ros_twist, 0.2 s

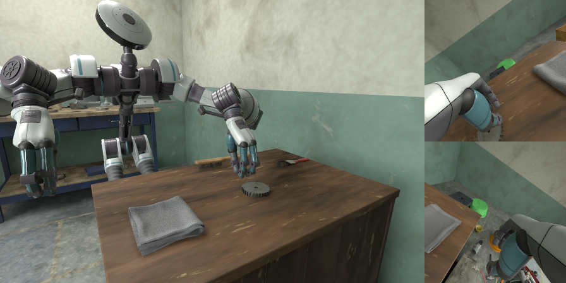R 743 -310 153, 0 0 -100, 100 -8 0, 42, tips 22 27 153, 30 89 154, 6 90 154. L 774 193 92, 2 0 -100, -100 1 -2, 17, tips 21 -40 154, 30 -76 156, 6 -78 154. Camera 1335 -234 369, -84 48 -25, 50 87 0

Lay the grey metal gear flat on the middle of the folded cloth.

right_twist: {linear: {x: 0.000, y: 0.000, z: 0.000}, angular: {x: 0.00, y: 0.00, z: 0.00}}
right_gripper: {position: 0.042}
right_thumb: {thumb_x: 0.000, thumb_y: 0.000, thumb_z: 0.000}
right_index: {index_x: 0.000, index_y: 0.000, index_z: 0.000}
right_middle: {middle_x: 0.000, middle_y: 0.000, middle_z: 0.000}
left_twist: {linear: {x: 0.000, y: 0.000, z: 0.000}, angular: {x: 0.00, y: 0.00, z: 0.00}}
left_gripper: {position: 0.039}
left_thumb: {thumb_x: 0.000, thumb_y: 0.046, thumb_z: 0.004}
left_index: {index_x: 0.000, index_y: -0.058, index_z: 0.005}
left_middle: {middle_x: 0.000, middle_y: -0.034, middle_z: 0.004}
